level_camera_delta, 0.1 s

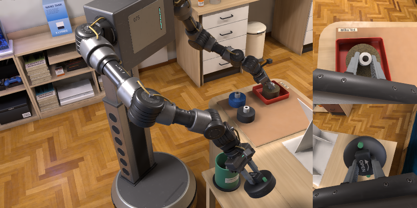R 262 995 781, 53 79 -32, -65 14 -75, 32. L 542 1146 1532, 64 76 3, 5 0 -100, 29. Base. Camera 1951, -6 62 78, 100 10 0

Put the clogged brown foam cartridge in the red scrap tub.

R500499500500500500488 L499501500500500500523 B500500500
